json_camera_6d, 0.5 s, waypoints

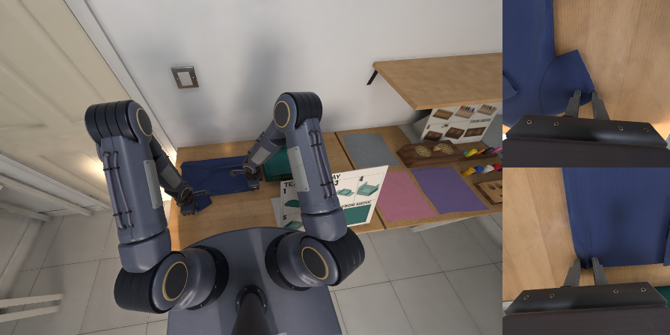R 6 97 877, 0 53 85, -14 -84 52, 22. L -268 195 815, 1 53 85, 13 84 -53, 21. Base. Head -8 58. Camera 809, 0 -53 -85
{"right": {"position": [0.006, 0.097, 0.877], "rotation": [-0.990, 0.118, -0.076, -0.141, -0.841, 0.522], "gripper": 0.022}, "left": {"position": [-0.268, 0.195, 0.815], "rotation": [0.991, -0.114, 0.065, 0.131, 0.840, -0.526], "gripper": 0.021}, "base": [0.000, 0.000, 0.000], "head": [-0.138, 1.011]}

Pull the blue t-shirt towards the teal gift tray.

{"right": {"position": [0.006, 0.094, 0.881], "rotation": [-0.990, 0.119, -0.076, -0.141, -0.841, 0.523], "gripper": 0.013}, "left": {"position": [-0.269, 0.192, 0.820], "rotation": [0.991, -0.114, 0.065, 0.131, 0.839, -0.527], "gripper": 0.014}, "base": [0.000, 0.000, 0.000], "head": [-0.140, 1.011]}
